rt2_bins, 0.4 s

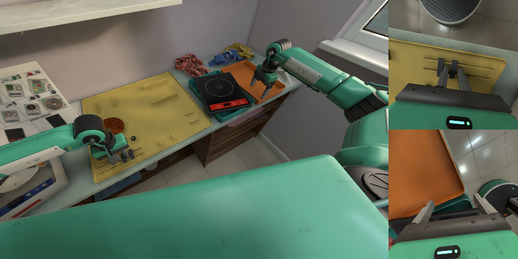R 619 -469 885, 0 0 -100, -100 -7 0, 100. L 392 247 832, 0 0 -100, -33 94 0, 24. Base. Camera 124 -14 1361, 54 -11 -83, -20 -98 0

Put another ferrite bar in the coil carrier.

0 128 128 128 128 128 128 23 128 128 126 128 128 128 200 128 128 128
